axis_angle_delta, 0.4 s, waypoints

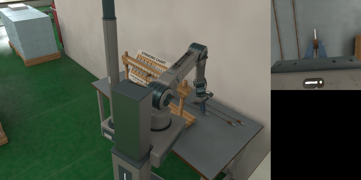R 601 -107 34, -8 -33 -94, -97 23 0, 13. Base. Camera -628 -365 977, 68 49 -55, 58 -81 0

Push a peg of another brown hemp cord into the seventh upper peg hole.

position: -0.1 -0.4 5.2; rotation: -0.54 0.84 0.00 0.5; gripper: 0.0
base: 0.0 0.0 0.0
